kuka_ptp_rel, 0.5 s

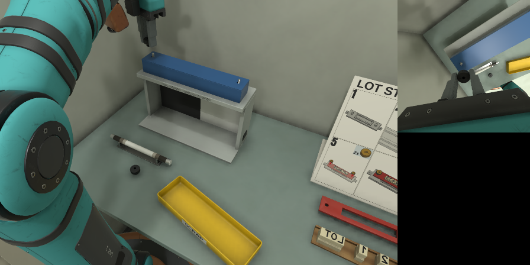R joints -14 -12 98 0 94 -141, 514 109 289, 0 0 -100, -43 -90 0, 27. Camera -112 -262 627, 68 24 -69, 34 -94 2

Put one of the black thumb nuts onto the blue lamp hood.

PTP_REL {A1 0.24, A2 0.25, A3 1.76, A4 0.22, A5 -1.83, A6 -2.12}
GRIP(20.7)
